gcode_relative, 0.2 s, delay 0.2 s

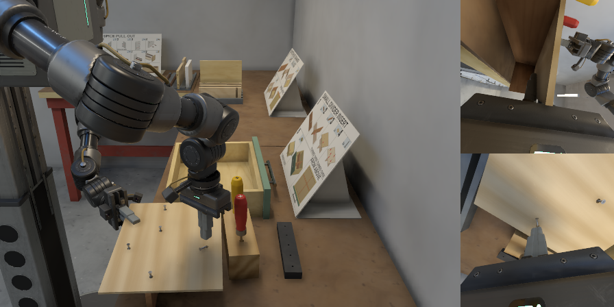R 463 -272 931, 0 0 -100, -79 62 0, 0. L 272 -172 888, 68 -73 0, 0 0 100, 5. Base. Camera 530 -995 1469, -1 91 -42, 100 2 0

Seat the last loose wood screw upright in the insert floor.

T1 G91 G1 X-5.3 Y-3.8 Z3.7 A-0.2 B0.1 C21.1 S13.3
T2 G91 G1 X0.0 Y0.0 Z0.0 A0.0 B0.0 C0.0 S0.0
